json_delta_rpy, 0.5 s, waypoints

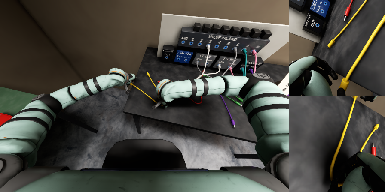R 371 -116 9, -29 -36 -89, 87 28 -40, 0, tips 14 30 92, 16 43 92, 5 38 53. L 542 93 8, 22 19 -96, -76 64 -5, 11, tips 14 -23 91, 14 -56 92, 5 -36 62. Base. Head 0 52. Camera 124 0 519, 52 0 -85, 0 -100 0

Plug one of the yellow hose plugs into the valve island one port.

{"right": {"position": {"x": 0.0, "y": -0.1, "z": 0.0}, "thumb": {"thumb_x": 1.0, "thumb_y": 10.2, "thumb_z": -6.0}, "index": {"index_x": 2.0, "index_y": -9.0, "index_z": -6.0}, "middle": {"middle_x": 0.0, "middle_y": 0.1, "middle_z": 0.0}}, "left": {"position": {"x": -0.5, "y": 0.2, "z": -11.8}, "rotation": {"roll": 0.0, "pitch": -0.1, "yaw": 0.0}, "thumb": {"thumb_x": 0.1, "thumb_y": 0.1, "thumb_z": 0.4}, "index": {"index_x": 0.0, "index_y": -0.1, "index_z": 0.1}, "middle": {"middle_x": 0.0, "middle_y": 0.0, "middle_z": 0.1}}, "base": {"forward": 0.0, "left": 0.1, "turn_left": 0.0}}
